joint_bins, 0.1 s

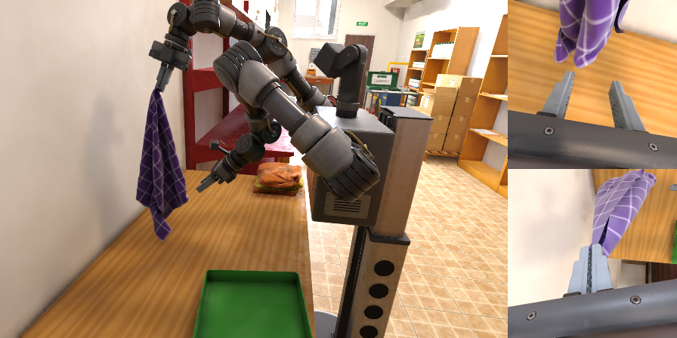R joints 143 -14 -131 43 -64 64 62, 614 22 1303, 32 22 -92, -94 -5 -34, 2. L joints 130 -15 -120 130 -73 -24 54, 485 30 994, 74 0 -67, 0 -100 0, 44. Torso joints 676. Base. Camera 224 930 1414, 10 -93 -36, -99 -12 4

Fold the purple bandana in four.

128 128 128 128 128 128 128 0 128 128 128 128 128 128 128 102 128 128 128 128
